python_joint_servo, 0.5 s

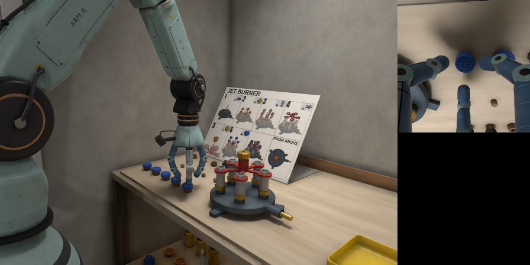R joints -14 26 113 -4 33 -40, 416 108 61, -1 0 -100, 55 83 -1, 43, tips 0 -29 147, 26 15 146, -26 15 146. Torso joints 255. Camera -91 -538 379, 63 74 -23, 76 -65 0
arm.servo_j([-0.241, 0.457, 1.969, -0.063, 0.577, -0.692])
arm.gripper.move(0.043)
arm.move_thumb(0.000, -0.029, 0.147)
arm.move_index(0.026, 0.015, 0.146)
arm.move_middle(-0.026, 0.015, 0.146)
torso.move(0.255)

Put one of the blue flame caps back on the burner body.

arm.servo_j([-0.246, 0.485, 1.965, -0.070, 0.555, -0.752])
